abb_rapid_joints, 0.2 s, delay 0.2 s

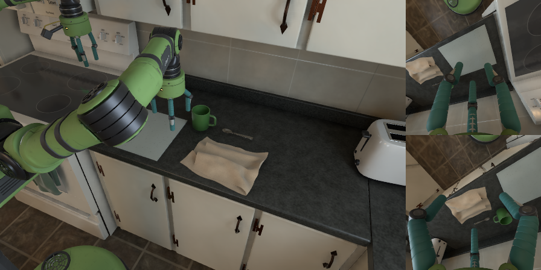R joints -2 123 9 103 123 -89 16, 378 -413 290, 0 0 -100, 0 100 0, 102. L joints 130 0 -107 61 -47 95 -119, 474 -41 358, 1 -3 -100, -6 100 -3, 48. Torso joints 756. Camera -168 -734 774, 70 28 -66, 39 -92 2
T_ROB_R: MoveAbsJ [-1.7,122.6,9.1,103.0,123.2,-88.9,15.9], vmax, fine, tool0;
T_ROB_R: g_MoveTo 101.9;
T_ROB_L: MoveAbsJ [130.3,0.2,-106.8,61.0,-47.0,95.0,-119.4], vmax, fine, tool0;
T_ROB_L: g_MoveTo 47.6;
Set_torso [756.0];

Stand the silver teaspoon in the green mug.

T_ROB_R: MoveAbsJ [-1.6,122.5,9.0,103.1,123.1,-88.9,15.9], vmax, fine, tool0;
T_ROB_R: g_MoveTo 102.0;
T_ROB_L: MoveAbsJ [134.4,19.9,-109.9,90.6,-47.8,70.1,-88.8], vmax, fine, tool0;
T_ROB_L: g_MoveTo 47.3;
